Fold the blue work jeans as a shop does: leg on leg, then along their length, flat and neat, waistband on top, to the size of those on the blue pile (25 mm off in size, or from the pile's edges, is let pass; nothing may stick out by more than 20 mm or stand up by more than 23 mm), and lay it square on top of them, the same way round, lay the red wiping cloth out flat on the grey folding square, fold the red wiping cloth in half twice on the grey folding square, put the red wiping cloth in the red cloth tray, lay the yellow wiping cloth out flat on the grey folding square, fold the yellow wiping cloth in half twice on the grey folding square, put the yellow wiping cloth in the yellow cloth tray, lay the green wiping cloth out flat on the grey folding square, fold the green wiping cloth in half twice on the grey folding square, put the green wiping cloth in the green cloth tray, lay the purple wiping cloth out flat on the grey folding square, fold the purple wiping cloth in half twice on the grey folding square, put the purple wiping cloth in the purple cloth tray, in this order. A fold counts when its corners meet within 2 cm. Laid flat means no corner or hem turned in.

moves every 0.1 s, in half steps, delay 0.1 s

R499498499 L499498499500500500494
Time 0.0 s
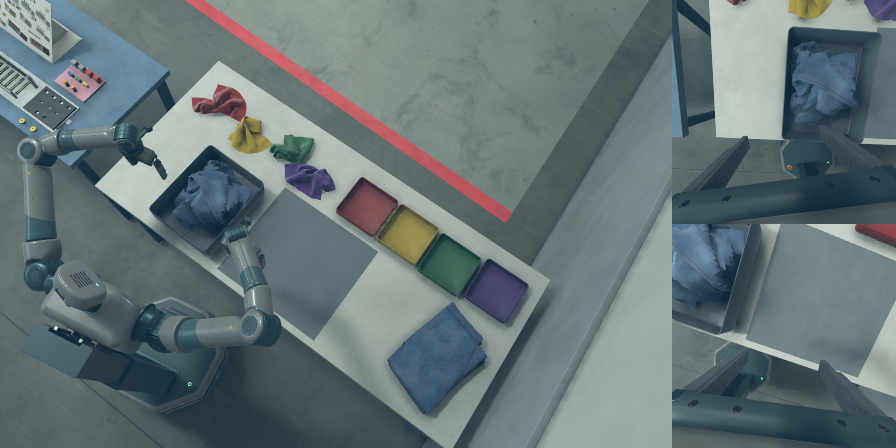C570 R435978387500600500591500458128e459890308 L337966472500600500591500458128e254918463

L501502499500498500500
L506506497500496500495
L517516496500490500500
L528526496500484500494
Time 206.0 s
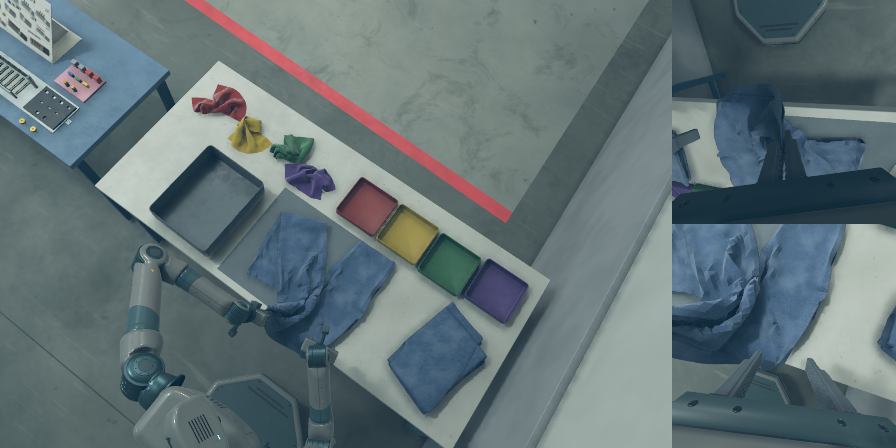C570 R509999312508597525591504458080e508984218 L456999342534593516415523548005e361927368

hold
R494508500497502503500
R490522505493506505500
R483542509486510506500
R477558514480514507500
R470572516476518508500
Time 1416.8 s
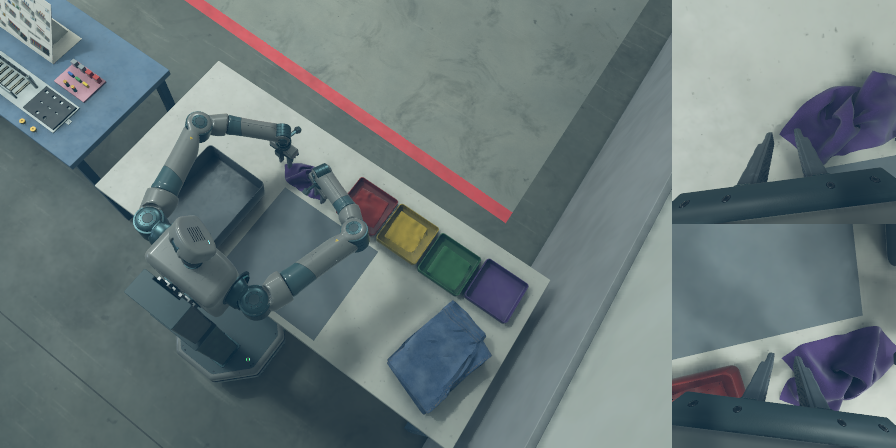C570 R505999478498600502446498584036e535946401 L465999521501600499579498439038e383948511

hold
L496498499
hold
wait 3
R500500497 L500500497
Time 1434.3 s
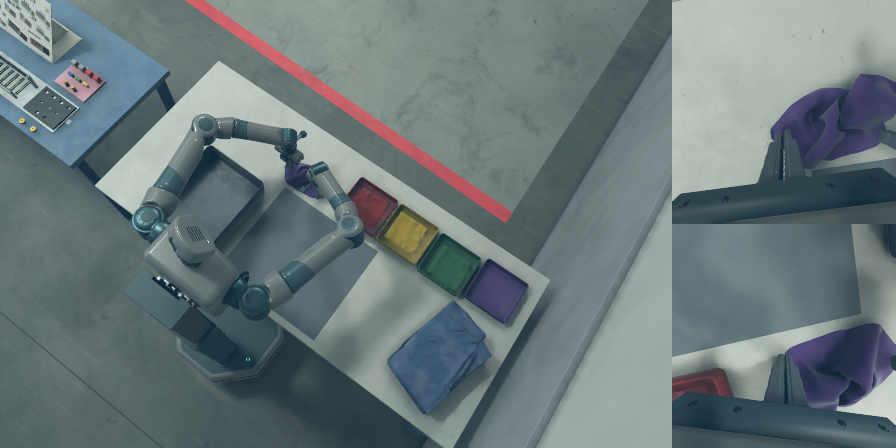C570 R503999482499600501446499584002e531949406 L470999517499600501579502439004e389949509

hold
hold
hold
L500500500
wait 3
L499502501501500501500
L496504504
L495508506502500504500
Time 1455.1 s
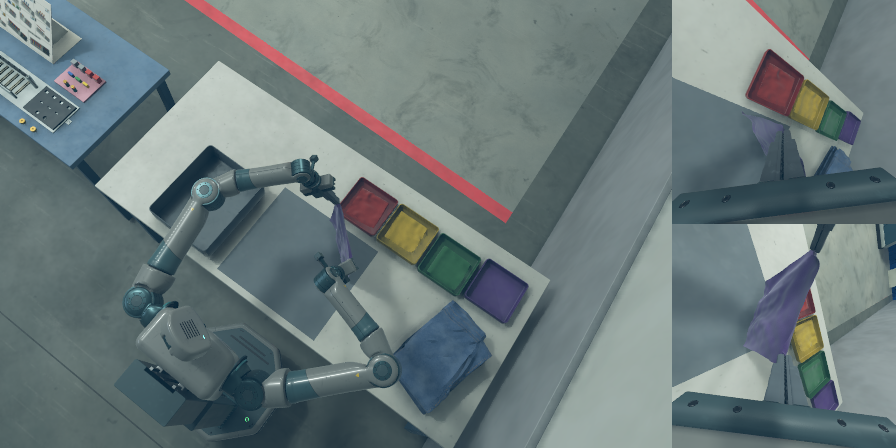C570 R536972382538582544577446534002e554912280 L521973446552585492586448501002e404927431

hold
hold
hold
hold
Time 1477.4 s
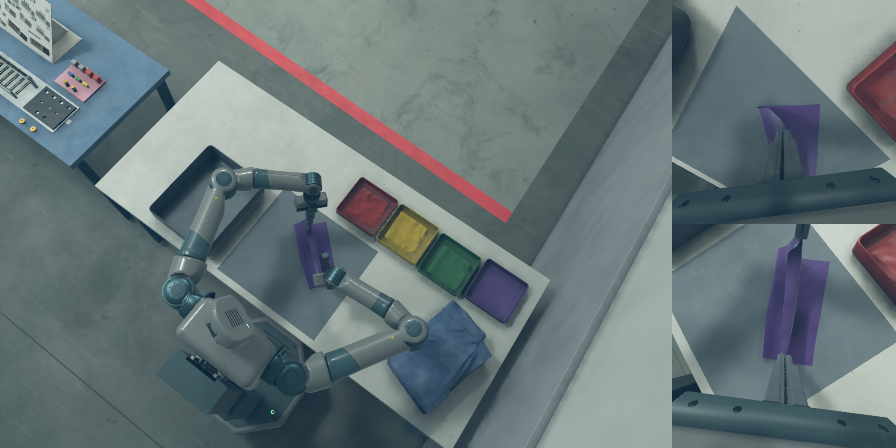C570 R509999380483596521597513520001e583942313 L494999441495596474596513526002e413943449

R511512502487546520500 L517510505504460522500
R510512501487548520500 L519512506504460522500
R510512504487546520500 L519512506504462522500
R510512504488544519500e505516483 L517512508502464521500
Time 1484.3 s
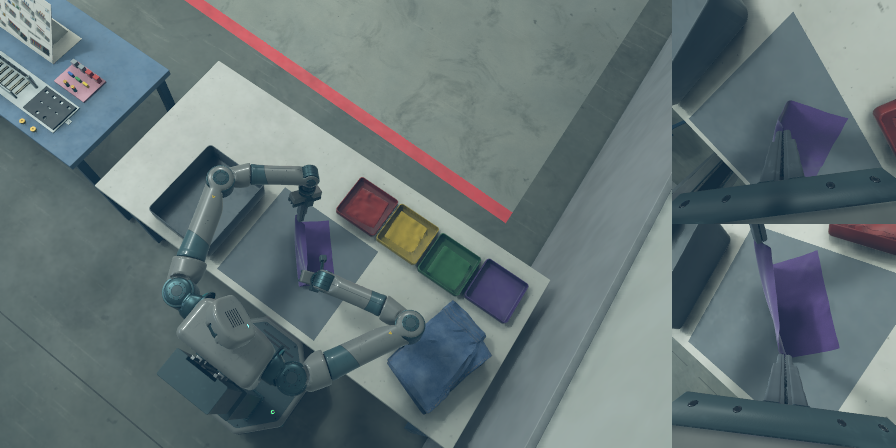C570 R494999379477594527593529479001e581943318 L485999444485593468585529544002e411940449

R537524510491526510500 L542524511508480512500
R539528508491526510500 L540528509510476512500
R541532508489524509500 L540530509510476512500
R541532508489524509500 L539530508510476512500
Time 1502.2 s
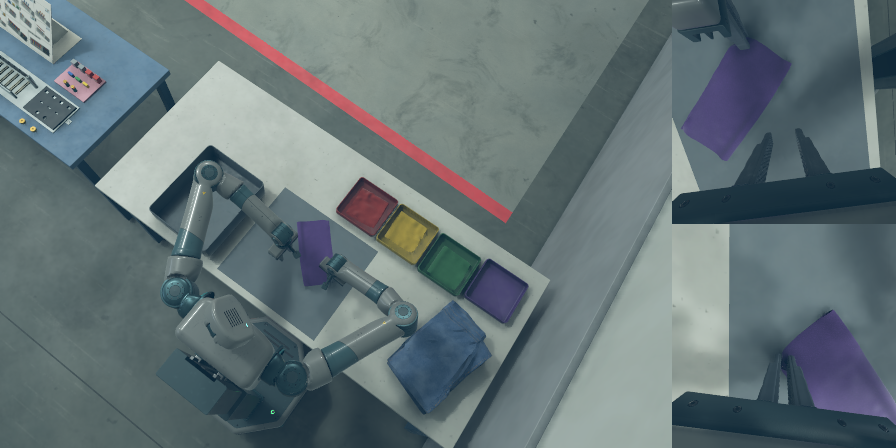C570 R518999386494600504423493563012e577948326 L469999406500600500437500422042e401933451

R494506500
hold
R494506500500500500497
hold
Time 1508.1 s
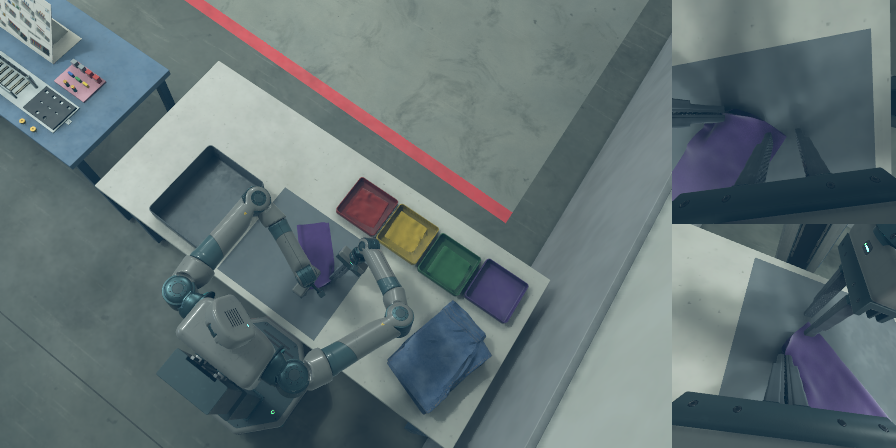C570 R519999385449581471425474561002e575960327 L493999374502600503441504420042e442951435

L499506501500500500496
L500506503500500500500
L503504506500500500496e500498500
L503504506
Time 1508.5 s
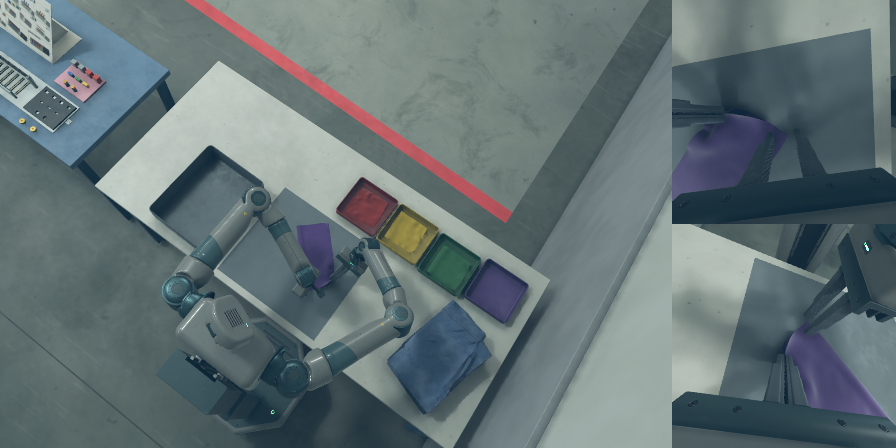C570 R519999385449581471425474561002e575960327 L493999374502600503441504420036e442951435

L503506506501500499497
L502506507
L500506506501500499497
L502506507
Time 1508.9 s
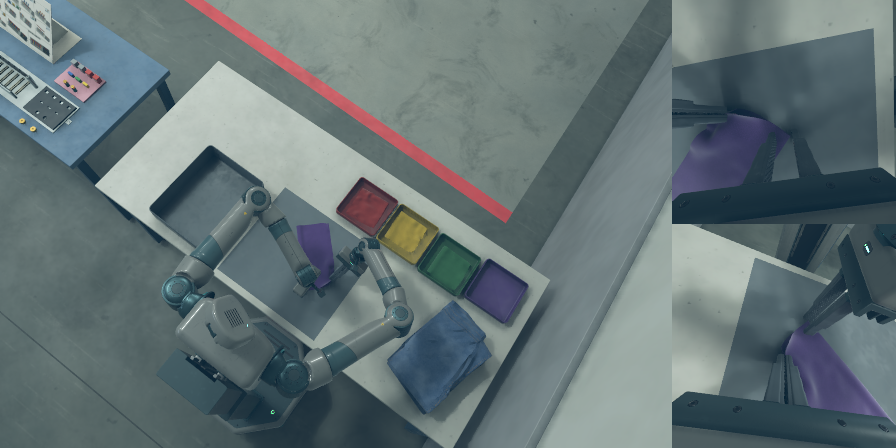C570 R519999385449581471425474561002e574960327 L494999375503600504440505420029e442950435

L502506507501500501497
hold
L499506504
L496506502500500500500
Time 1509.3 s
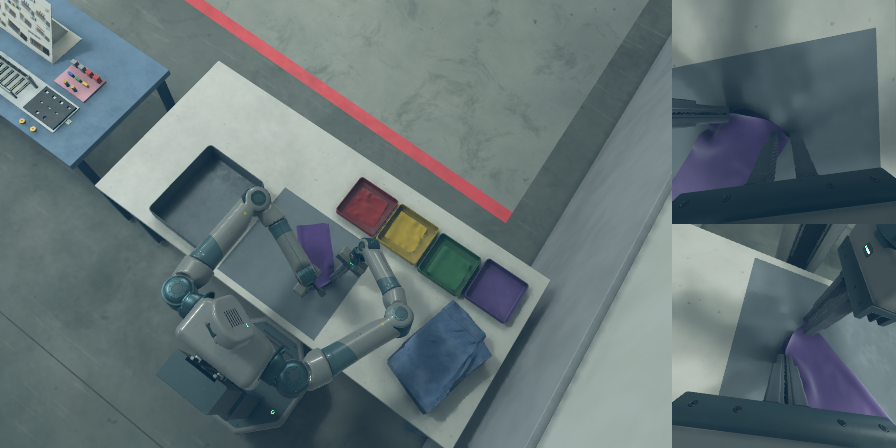C570 R519999385449581471425474561002e574960327 L494999376503600504440505420023e442950435

L496506502
hold
L496506502500500500505
hold
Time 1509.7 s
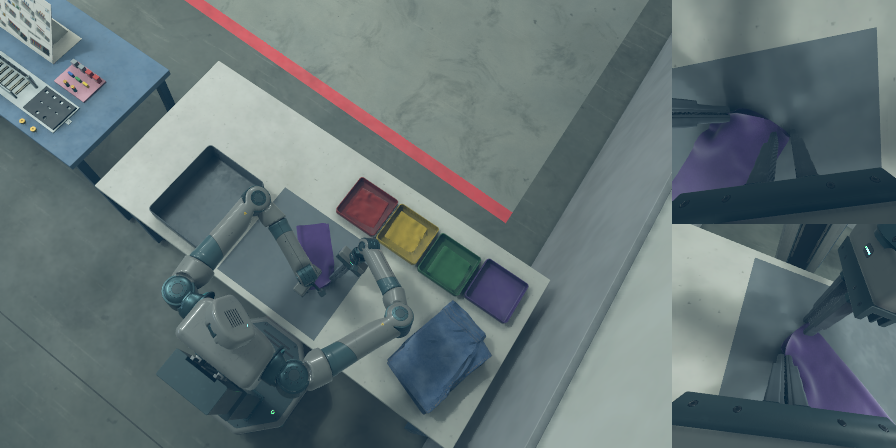C570 R519999385449581471425474561002e575960327 L494999376503600504440505420023e442950435

L494506500500500500495
hold
L496506502499500501493
hold
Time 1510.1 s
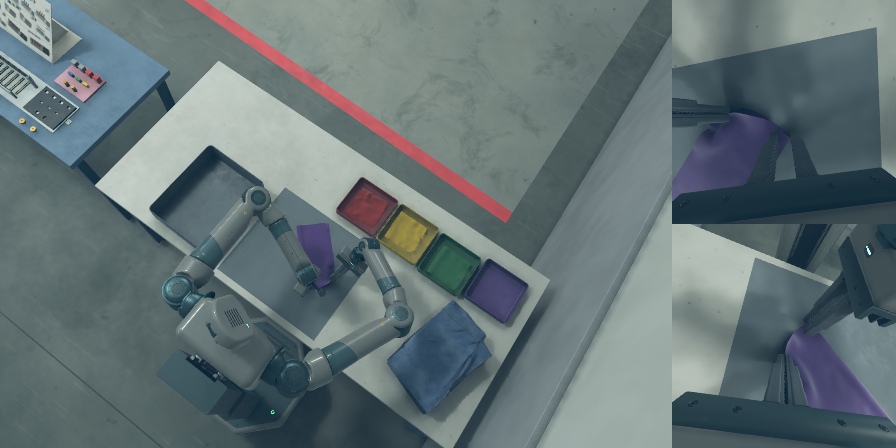C570 R519999385449581471425474561002e575960327 L494999376503600504440505420023e442950435

L499506504499500501497
L499506504
L497506503500498503497
L499506504
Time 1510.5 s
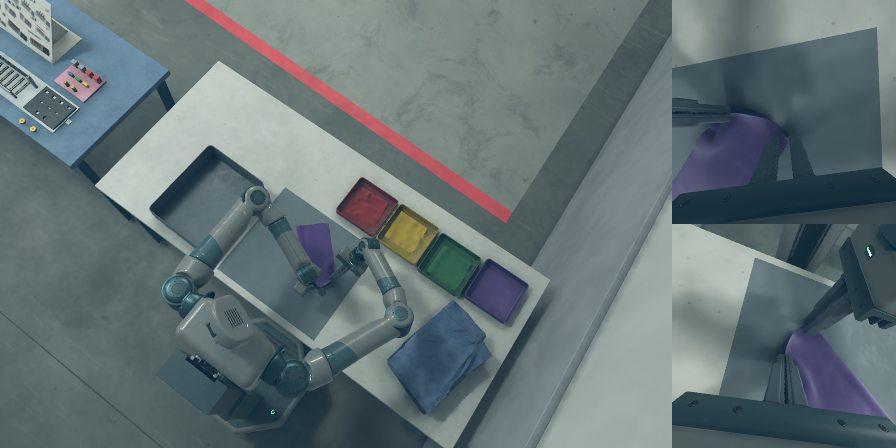C570 R519999385449581471425474561002e575960327 L495999376503600503440504420018e442950436

L499506504500500503497
hold
L497506503500500500500
hold
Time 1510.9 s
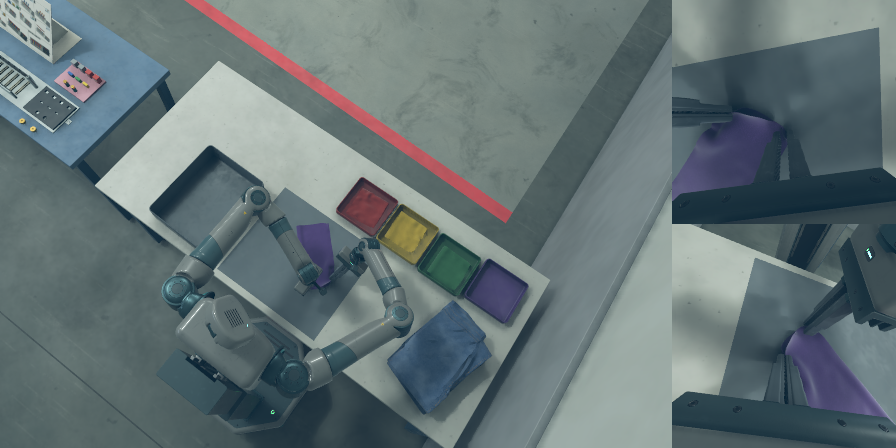C570 R519999385449581471425474561002e575960327 L495999377502600503440504420012e442950435

hold
hold
L499506501
hold
L499506501500500500497
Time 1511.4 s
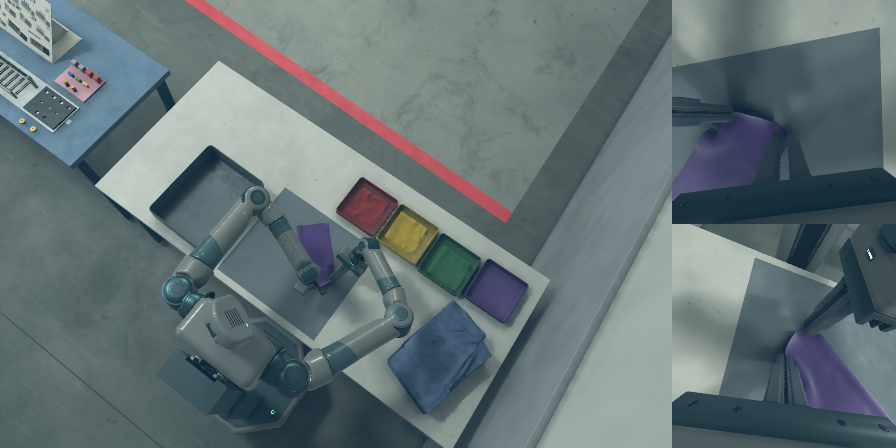C570 R519999385449581471425474561002e575960327 L495999377503600503441504420012e442950436

L499506504
hold
hold
L500506503499500501497
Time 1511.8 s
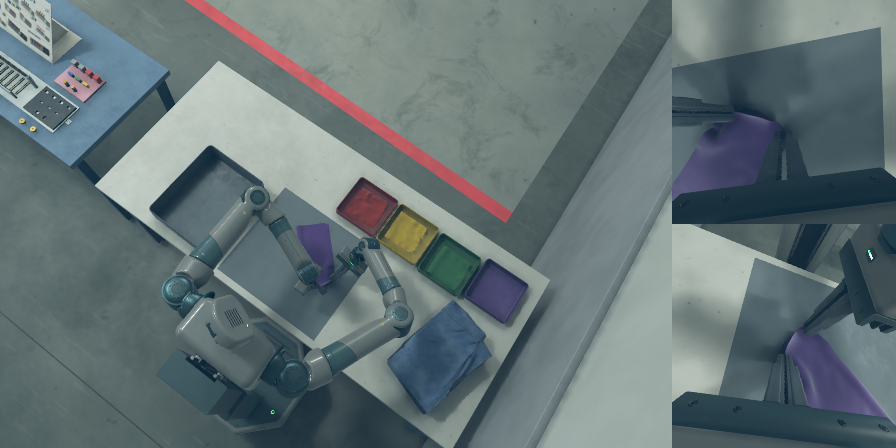C570 R519999385449581471425474561002e575960327 L495999377503600503440504420008e442950436

L502506504
L502506504500500503504
hold
L500504506500500500495
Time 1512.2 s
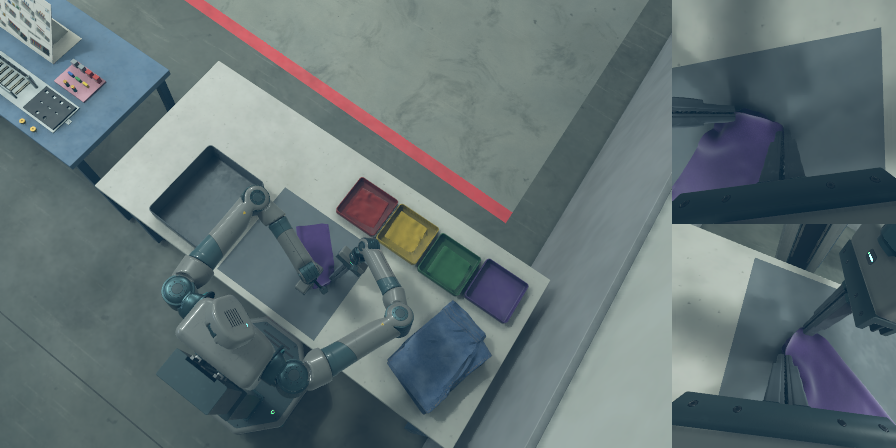C570 R519999385449581471425474561002e575960327 L496999378502600503440503420003e442950436

hold
hold
hold
hold
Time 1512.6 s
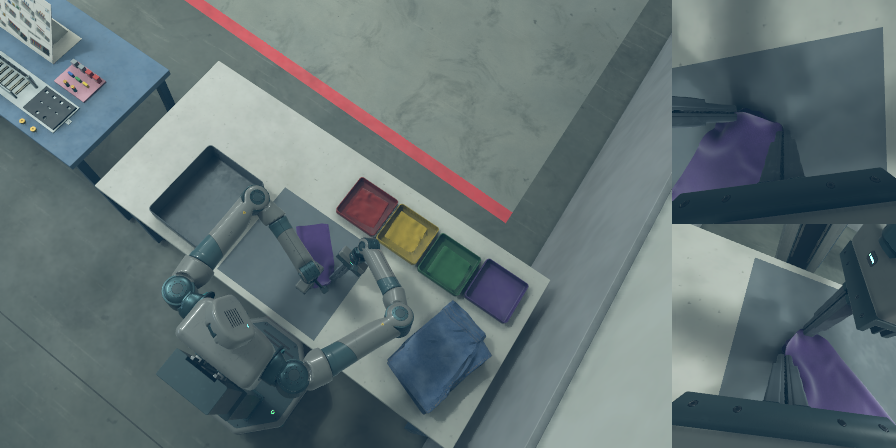C570 R519999385449581471425474561002e575960327 L496999378502600503440503420002e441950436

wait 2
R497496500504502498500 L496500502501498499500
R497494500508506497500 L494496503501498496500
R497490503514510494500 L490486505501498493500
R497486503518512492500 L486476506502498489500
R499480504524516489500e528474455 L485466508502496486500
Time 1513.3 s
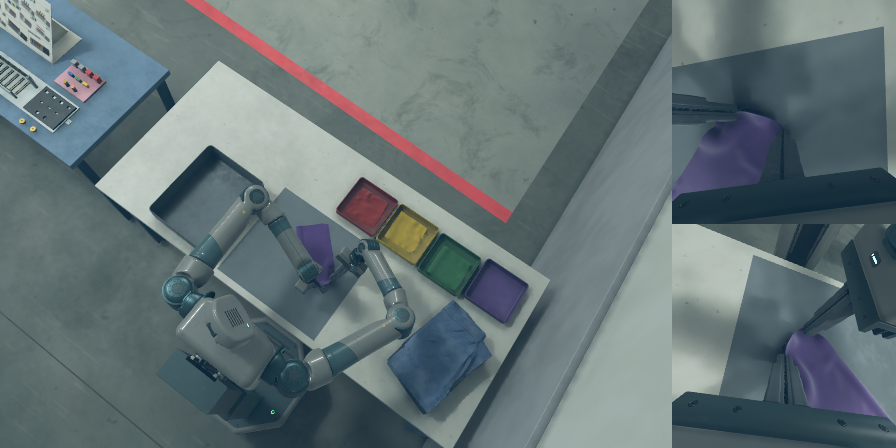C570 R519999386449582474426473562002e576959325 L496999378504600503441505420002e440950437

R497476506526518489500 L485462508503496481500
R499474504524518489500 L486460509502494483500
R499474504518518489500 L486462509502492483500
R499472507507520490500 L488462513498488485500
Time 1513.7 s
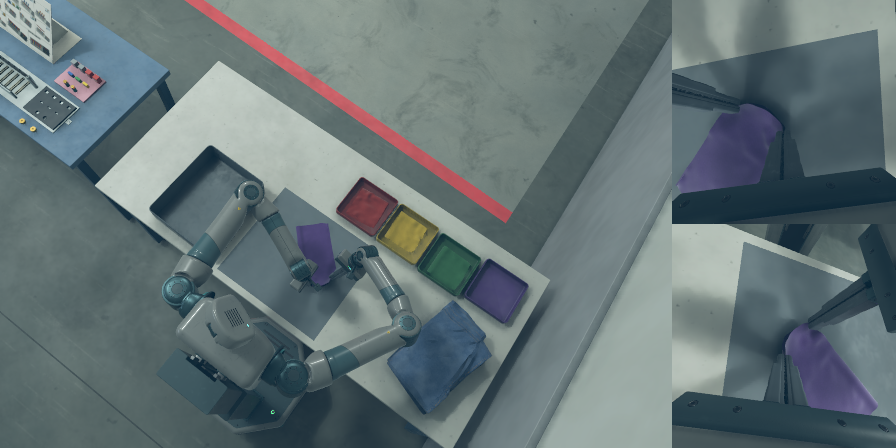C570 R519999387453588489430470564002e580955317 L494999380512599505443511418002e435947440

R498470511497520492500 L488464516495484487500e453486522
R496468516490522491500 L490464520492480488500
R495464520487522491500 L490466520490478488500
R494464522485522489500 L490468523490476488500
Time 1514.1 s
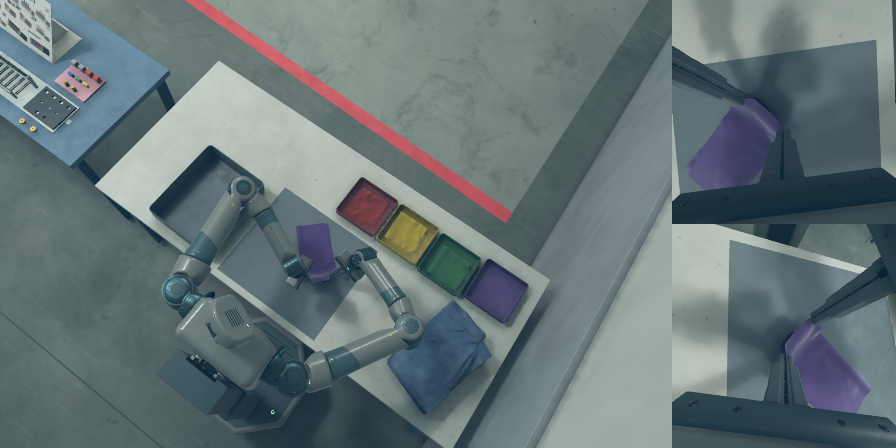C570 R519999388457590495435472571002e581950316 L492999382520598504450513414002e428945443

R494464524485522489500 L491468524490474488500
R494464527485524489500 L491468527490474488500
R493468529484524491500 L493470529488472486500
R493472529483528489500 L490472532485470489500
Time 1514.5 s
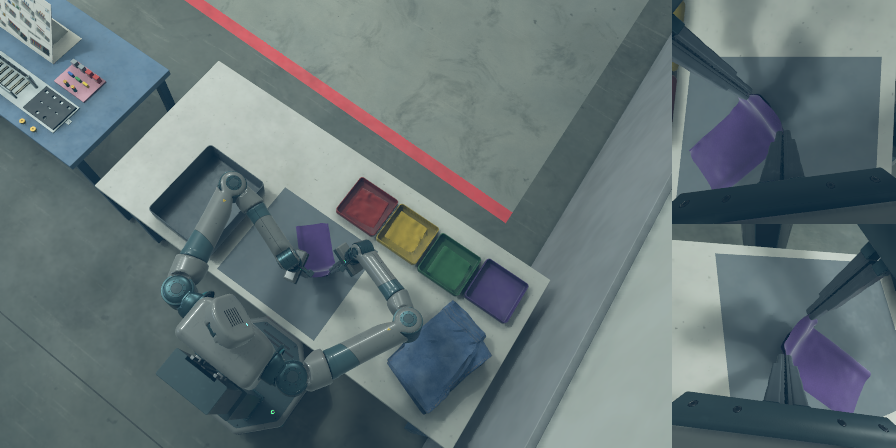C570 R519999392461592493443482580002e579945321 L491999386526597502463511408002e419945446

R493474531481530491500 L489472533484466491500
R493476531480534490500 L488474537483464495500
R493476534480538490500 L489474539481462497500
R495480536480536490500e467474551 L490478537481462497500e441498511
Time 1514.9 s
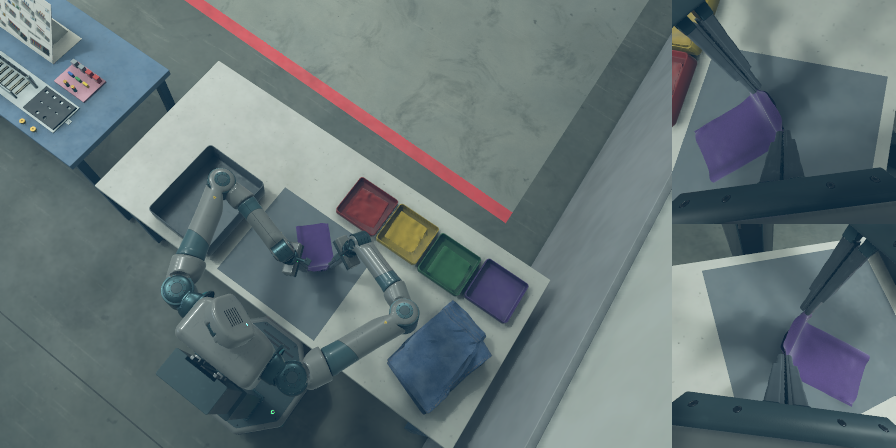C570 R518999397464593490456493590002e576941328 L490999391531595499480505402002e409945449

R494482533481534491500 L490480534481464497500
R496486529485528492500 L491484527486472498500
R497488521490520493500 L494488522489478498500
R498492511494512495500 L496492513
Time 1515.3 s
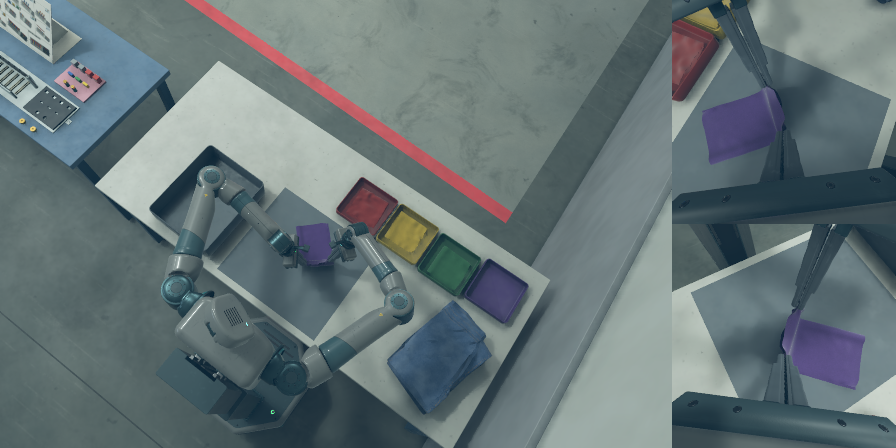C570 R517999402466593487473504596002e572938335 L489999397533594495499495400002e400945451

L497494506
hold
hold
hold
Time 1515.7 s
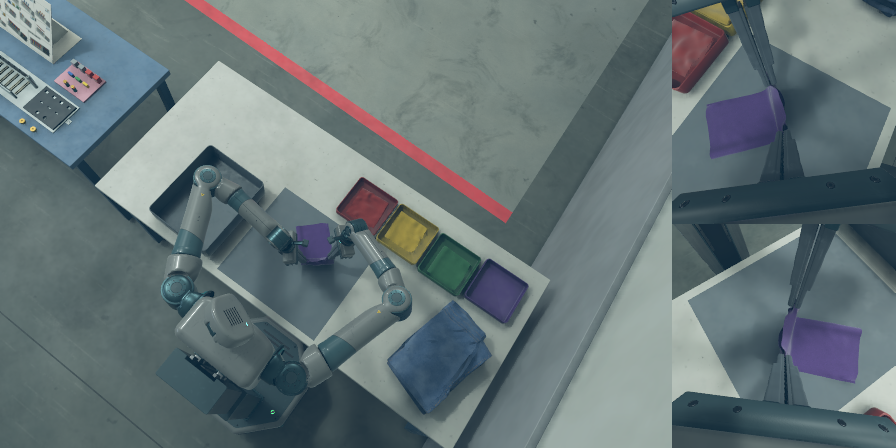C570 R517999404467593486479507597002e570937337 L489999399534594495505493400002e398945451

R500498500497506497500 L497498497496494502500
R500500500493512496500 L496500499493488502500
R500500500487520494500 L494500500487480502500
R501502501483526492500 L494502503482474502500
R501502501480532490500 L493502505479468502500
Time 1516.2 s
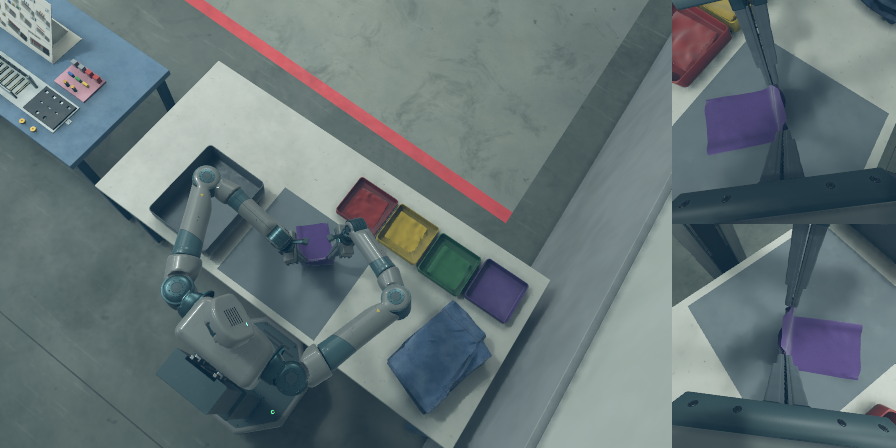C570 R517999404468593484485512598002e570936338 L488999399534594493511489401002e397946451

R504502501480534490500 L493504505476466503500
R503502500483528489500 L494502503479470502500
R506500500487522491500 L496502502485476502500
R504500498490514493500 L496500502490486502500
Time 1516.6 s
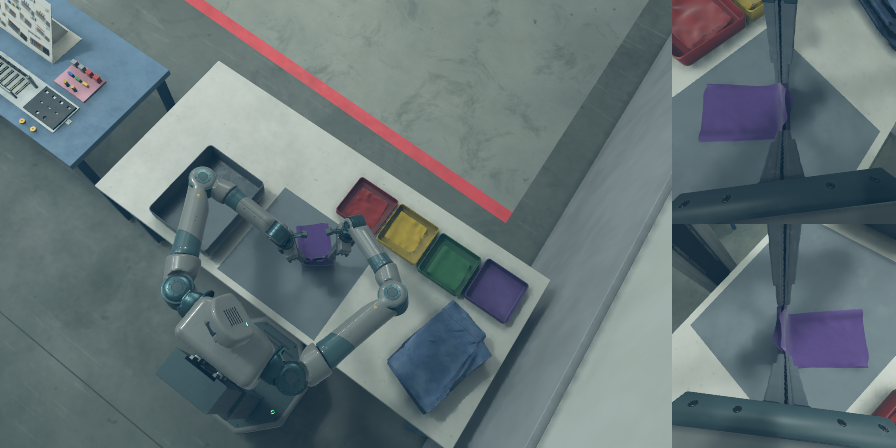C570 R517999404469593479502522597002e567936341 L488999400535593488527477407002e393949451

R504498498 L496500499
hold
hold
hold
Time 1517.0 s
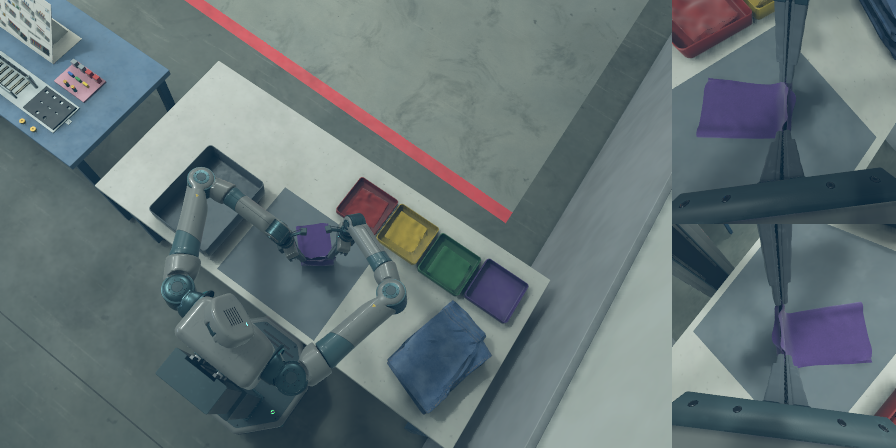C570 R517999404469592477507526596002e566936343 L488999400535593486532475409002e391950451

B503503500
B512512500
B524523500
B533530500
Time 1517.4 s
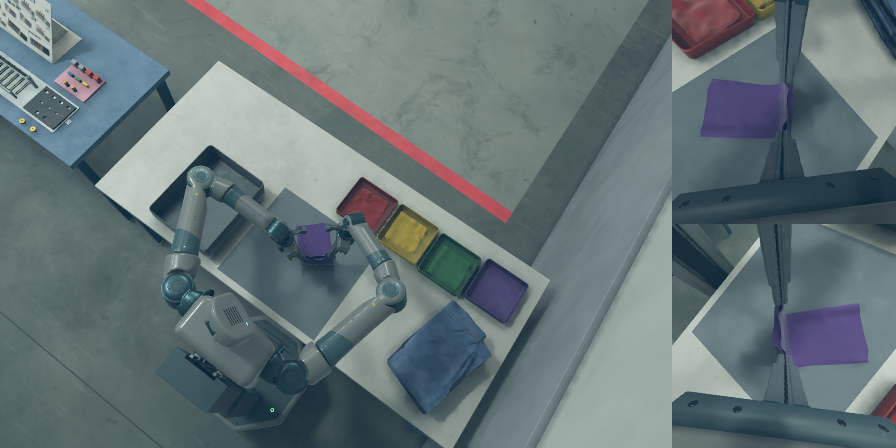C570 R516999407469592478507525597002e565936346 L488999403535593487532475408002e391950454

B534531500
B528526500
B516515500
hold
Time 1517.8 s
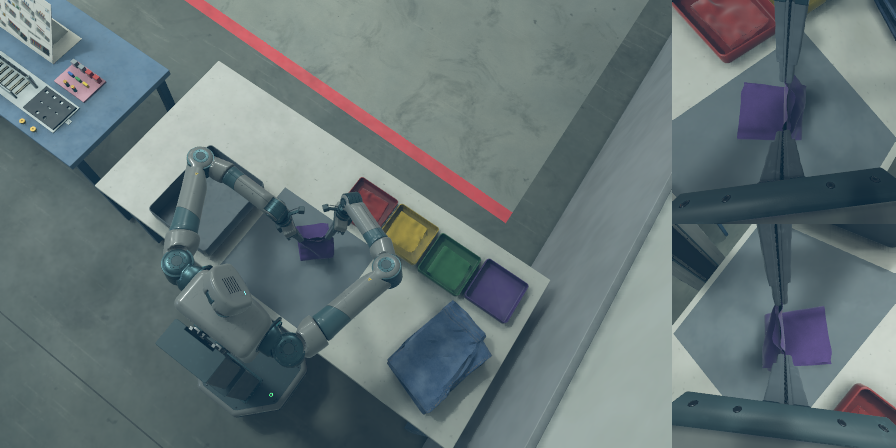C570 R514999428469592476507527596002e563936363 L485999424535592485532474409002e388950472

hold
L499496489
hold
hold
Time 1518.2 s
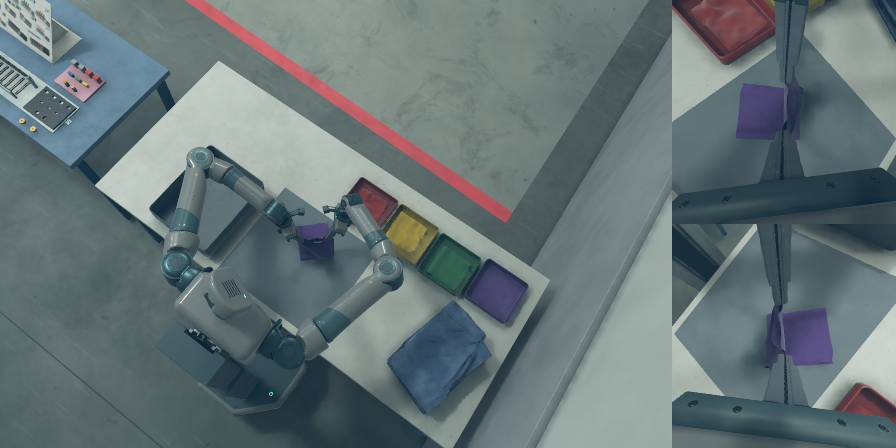C570 R514999425469592478507525596002e563936364 L485999421535593487532475408002e389950473

hold
hold
hold
hold
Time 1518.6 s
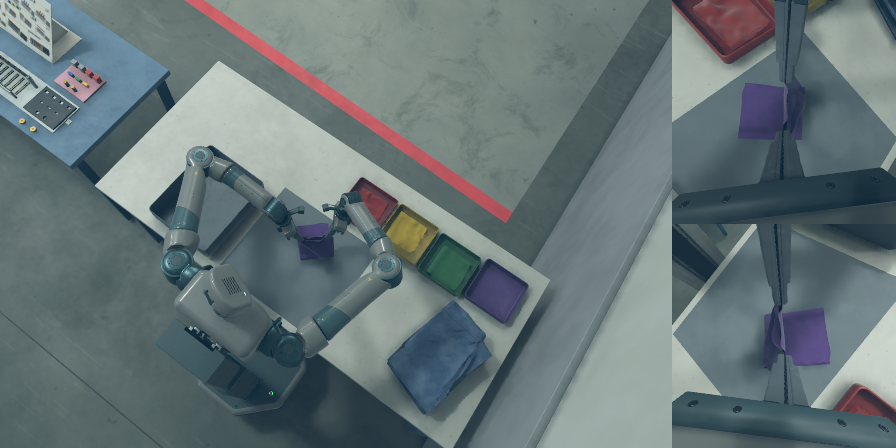C570 R514999426469592477507526596002e563936365 L485999422535593486532474409002e388950473

hold
R503498500501500499500
R503498500
hold
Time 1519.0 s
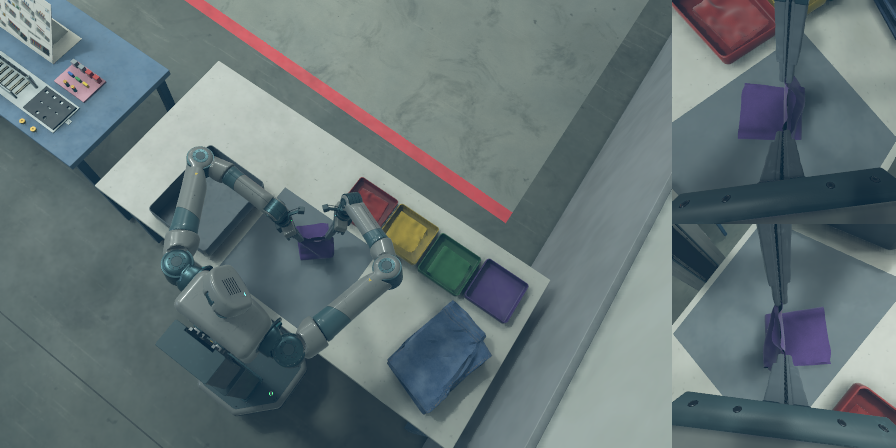C570 R514999426469592477507526596002e563936365 L485999422535593486532475409002e388950473

R500498497500500500500 L500498497500500500500
R500498497499502499500 L499498499500498500500
R500496500497504497500 L500496500496494502500
R500492503493510496500 L499492501490490502500
R500486506488518492500 L496488504486482503500
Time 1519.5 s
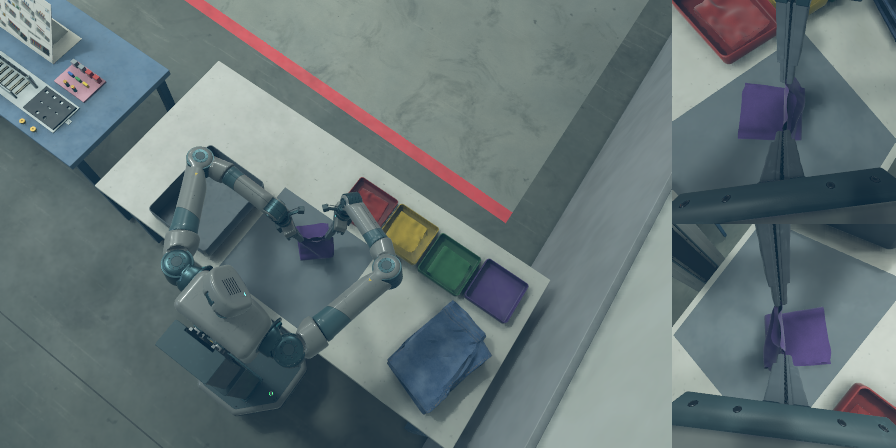C570 R514999426469592477508527596002e563936365 L485999422535593486533474409002e388950473

R500484508483524489500 L496486507480476504500
R501486511480526487500 L495488509478472504500
R499490513480528487500 L495492512476470505500
R498498517480530487500 L495498517476470505500
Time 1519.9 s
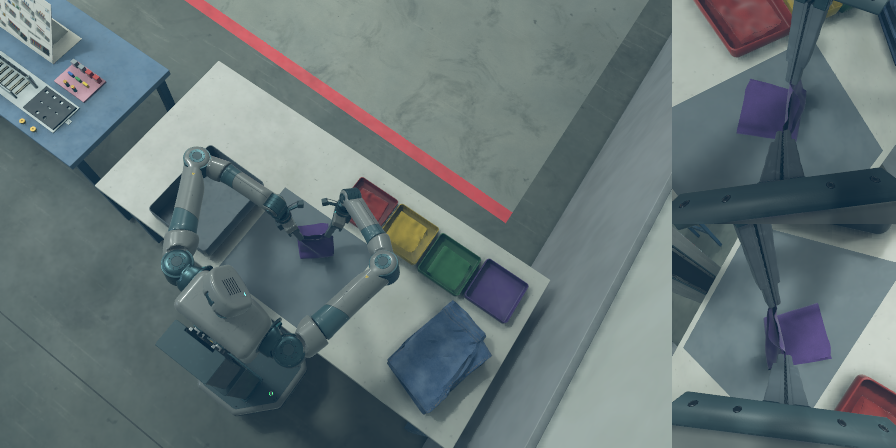C570 R514999428470591472521535592002e560935368 L485999423536591481544466417002e385950473

R497504521480530487500 L495506520476470505500
R497514524478532488500 L494514524476468505500
R497518524480530490500e450520546 L494520524479470505500
R497518521484526491500 L495518523482474505500
